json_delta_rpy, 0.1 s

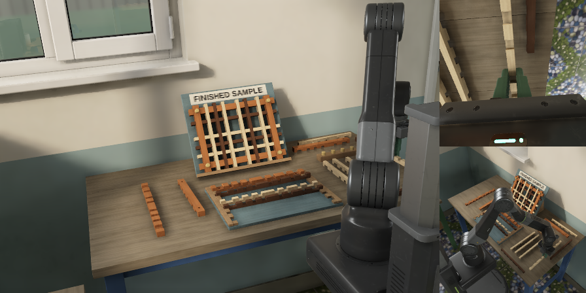R 428 -346 848, 0 0 -100, 3 -100 0, 11. Base. Camera -788 621 1481, 90 -25 -36, -29 -95 -6

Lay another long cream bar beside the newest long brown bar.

{"arm": {"position": {"x": -3.6, "y": 16.2, "z": 7.9}, "rotation": {"roll": -0.2, "pitch": -0.2, "yaw": 3.3}, "grip": 0.00}}
